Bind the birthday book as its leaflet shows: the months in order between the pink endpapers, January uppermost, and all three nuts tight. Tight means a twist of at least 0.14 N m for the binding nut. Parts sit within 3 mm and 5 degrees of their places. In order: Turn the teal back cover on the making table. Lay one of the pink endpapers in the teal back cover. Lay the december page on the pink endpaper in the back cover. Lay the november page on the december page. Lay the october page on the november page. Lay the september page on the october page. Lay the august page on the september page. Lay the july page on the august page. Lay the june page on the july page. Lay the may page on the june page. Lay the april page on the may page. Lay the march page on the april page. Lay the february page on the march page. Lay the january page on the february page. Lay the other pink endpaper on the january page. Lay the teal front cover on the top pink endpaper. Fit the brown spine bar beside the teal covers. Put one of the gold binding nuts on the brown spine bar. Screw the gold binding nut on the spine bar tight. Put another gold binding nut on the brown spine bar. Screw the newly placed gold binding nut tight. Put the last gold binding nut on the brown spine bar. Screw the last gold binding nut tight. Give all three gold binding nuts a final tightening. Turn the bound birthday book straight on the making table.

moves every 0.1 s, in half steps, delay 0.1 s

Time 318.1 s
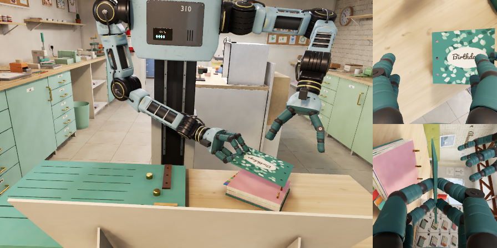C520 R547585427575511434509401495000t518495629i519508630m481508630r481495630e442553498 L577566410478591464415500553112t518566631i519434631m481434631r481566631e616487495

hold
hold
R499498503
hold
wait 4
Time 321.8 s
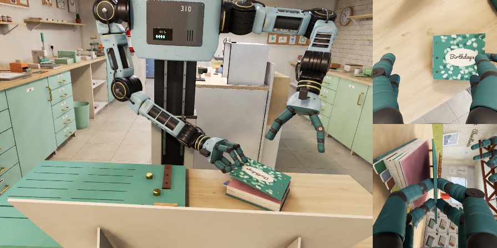C520 R547594427574513434511401493000t518494630i519508630m481508630r481495630e444552493 L577566410478591464415500553112t518566631i519434631m481434631r481566631e616487495

Rt500497500i500502500m500503500r500498500
hold
hold
Ri500499500
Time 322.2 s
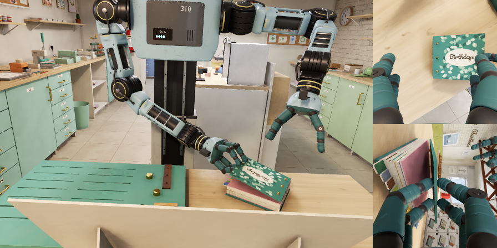C520 R547594427574513434511401493003t518491630i519511630m481511630r481492630e444552493 L577566410478591464415500553112t518566631i519434631m481434631r481566631e616487495

Rm500499500
R495500504
R492498507
R487498510
R479498515
R476498516
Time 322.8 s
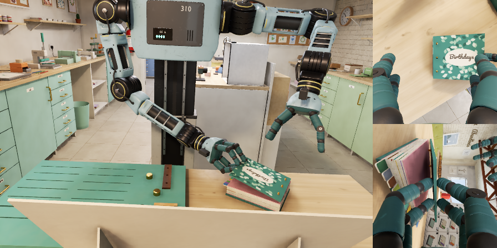C520 R546594427574513434511401493003t518491630i519510630m481511630r481491631e443553494 L577566410478591464415500553112t518566631i519434631m481434631r481566631e616487495

R478498515
R478500515
R478498515r500499500
R475500520t500498500i500501500m500501500r500497500
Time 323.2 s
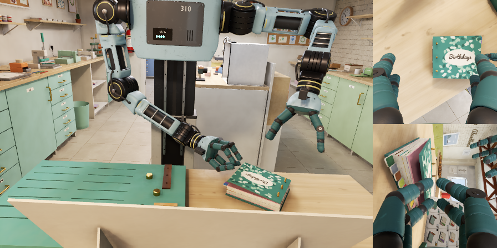C520 R542594430574513434511401493003t518491630i519510630m481511630r481492630e439553496 L577566410478591464415500553112t518566631i519434631m481434631r481566631e616487495

R475498529t500497501i500502501r500496501
R478498536i500503501m500502501
R485496540e485500534
R491496538
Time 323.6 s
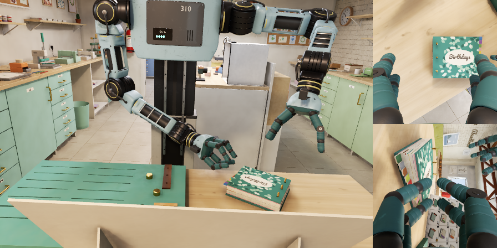C520 R538594434574513434511401493007t518488631i519511631m481511630r481488631e435554500 L577566410478591464415500553112t518566631i519434631m481434631r481566631e616487495

R494496535t500499500r500499500
R496496528
R497498524
R497498516
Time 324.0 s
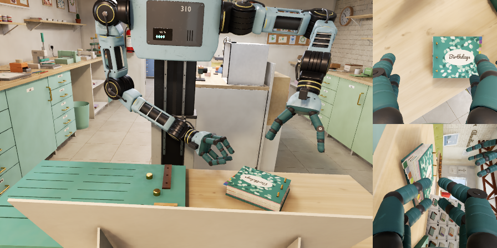C520 R537594439574513434511401493009t518487631i519512631m481513631r481487631e433553504 L577566410478591464415500553112t518566631i519434631m481434631r481566631e616487495

hold
hold
hold
hold
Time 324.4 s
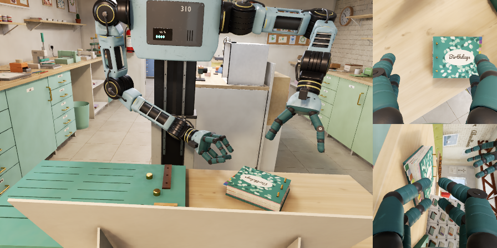C520 R537594441574513434511401493009t518487631i519513631m481513631r481487631e433553506 L577566410478591464415500553112t518566631i519434631m481434631r481566631e616487495

hold
hold
R497500503
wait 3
L480500504502496499500t500488500i500512500m500512500r500488500
L462502506504494499500
L438506509508490498500t500490499i500511500m500511500r500489500
L419510510511486496500t500490499i500510499m500510499r500489499
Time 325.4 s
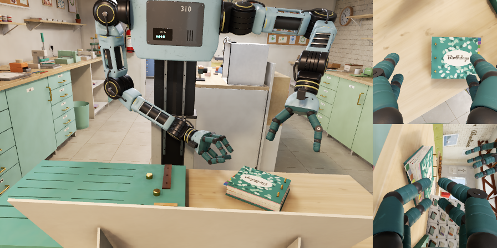C520 R537594441574513434511401493009t518487631i519513631m481513631r481487631e433553506 L576566410478591465415500552104t518560632i519440632m481440632r481561632e616488494

L400512514513482496500t500489500i500511500m500511500r500489500
L384512517515478495500t500488500i500511500m500511500r500489500e483526417
L376512518515476495500t500488500i500512500m500512500r500488500
L372512519515476495500t500489500i500511500m500511500r500488500
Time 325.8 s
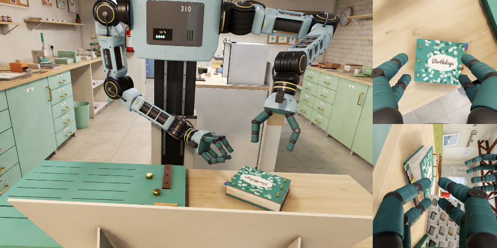C520 R537594441574513434511401493009t518487631i519513631m481513631r481487631e433553506 L560568412483594470410498543073t518544631i519455631m481454631r481546631e615492485

L370512520517478495500t500488500i500511500m500511500r500488500
L369512518517476495500t500488500i500512500m500512500r500488500
L369514516517476495500t500495500i500511500m500511500r500489500
L371516515516476497500t500495500i500505500m500505500r500495500
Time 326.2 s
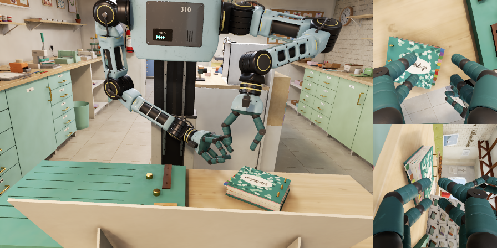C520 R537594441574513434511401493009t518487631i519513631m481513631r481487631e433554506 L539571415490597477405497531046t518529631i519467631m481467631r481532631e607497466

L371518515516476497500t500498500
L373520516516476497500t500493498i500508498m500508498r500492498
L376528518517478495500t500499500i500502500m500502500r500499500
L382538518515478495500i500502500m500502500r500499500
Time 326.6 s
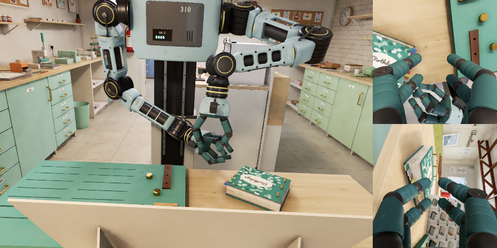C520 R537594441574513434511401493009t518487631i519513631m481513631r481487631e433554506 L521574416494599485402497518036t518525631i519473631m481473631r481527631e592505449

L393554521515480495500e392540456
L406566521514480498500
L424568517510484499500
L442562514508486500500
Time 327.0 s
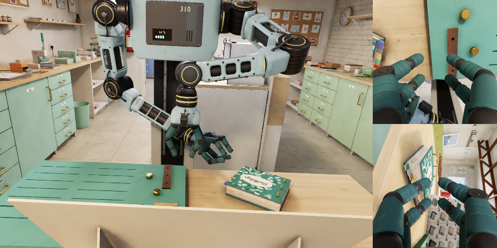C520 R537594441574513434510401493009t518487631i519513631m481513631r481487631e433553506 L500582419499600495400499504032t518524631i519476631m481476631r481524631e573512441

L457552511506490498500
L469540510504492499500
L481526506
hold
